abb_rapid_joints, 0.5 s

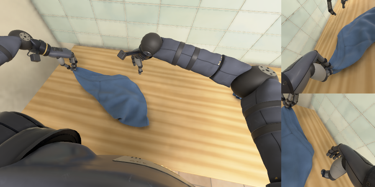R joints 80 2 -85 85 -127 68 -132, 528 164 940, 0 0 -100, 78 62 0, 50, tips 15 14 124, 21 79 125, 4 79 125, -12 80 122, -27 82 109. L joints -21 86 14 86 116 -58 -56, 455 522 904, 0 1 -100, -76 64 0, 0, tips 17 -37 123, 22 -50 126, 5 -46 125, -12 -47 122, -28 -49 109. Torso joints 671. Base. Head 17 57. Camera 117 21 1369, 52 16 -84, 30 -96 0
T_ROB_R: MoveAbsJ [80.2,2.1,-84.7,85.5,-127.1,68.0,-131.7], vmax, fine, tool0;
T_ROB_R: g_MoveTo 49.9;
T_ROB_R: Set_thumb [15.0,14.3,124.0];
T_ROB_R: Set_index [21.0,79.1,125.1];
T_ROB_R: Set_middle [4.1,79.2,125.3];
T_ROB_R: Set_ring [-12.4,80.2,121.7];
T_ROB_R: Set_little [-27.5,81.9,109.2];
T_ROB_L: MoveAbsJ [-21.5,85.5,13.6,86.4,116.1,-57.5,-55.7], vmax, fine, tool0;
T_ROB_L: g_MoveTo 0.0;
T_ROB_L: Set_thumb [16.6,-36.5,123.3];
T_ROB_L: Set_index [22.1,-50.2,125.7];
T_ROB_L: Set_middle [4.8,-45.9,124.9];
T_ROB_L: Set_ring [-12.5,-47.0,121.9];
T_ROB_L: Set_little [-27.6,-49.2,109.2];
Set_torso [671.4];
Set_base [0.0,0.0,0.0];
Set_head [17.2,57.3];

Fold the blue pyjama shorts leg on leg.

T_ROB_R: MoveAbsJ [78.5,-9.8,-89.9,67.9,-126.0,58.5,-136.7], vmax, fine, tool0;
T_ROB_R: g_MoveTo 50.0;
T_ROB_R: Set_thumb [15.2,14.0,124.0];
T_ROB_R: Set_index [20.9,79.3,124.8];
T_ROB_R: Set_middle [4.1,79.1,125.3];
T_ROB_R: Set_ring [-12.5,80.0,121.7];
T_ROB_R: Set_little [-27.4,82.1,109.6];
T_ROB_L: MoveAbsJ [-21.6,85.3,14.2,86.5,115.7,-57.9,-55.3], vmax, fine, tool0;
T_ROB_L: Set_thumb [20.4,-71.2,105.3];
T_ROB_L: Set_index [18.0,-27.0,114.2];
T_ROB_L: Set_middle [5.0,-36.0,118.9];
T_ROB_L: Set_little [-28.0,-49.7,109.2];
Set_torso [670.1];
Set_head [17.2,57.2];
